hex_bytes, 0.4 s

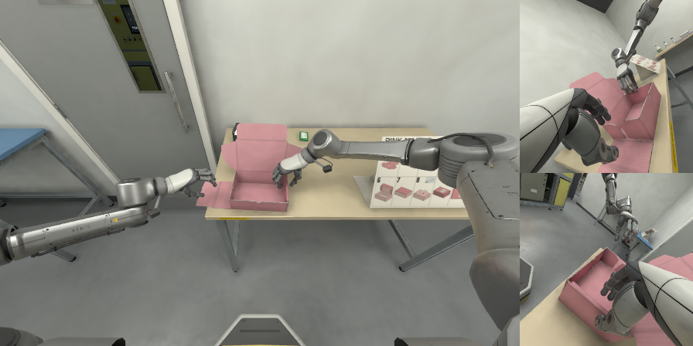R 109 550 479, -5 100 2, -100 -5 -5, 36, tips 14 25 134, 25 76 135, 6 77 135, -11 77 131. L -203 518 428, 45 84 31, -68 54 -49, 48, tips 13 -19 134, 25 -83 136, 7 -83 136, -11 -83 131. Base. Head 0 45. Camera 636, 0 71 71, 100 0 0

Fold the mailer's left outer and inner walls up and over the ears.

799A3679E8165C79CEB8080683D7FB7FD7D97FD8007E68008007E0803538A2388E9AE9AFA35861800800800800800800800800800800800800800800800800800
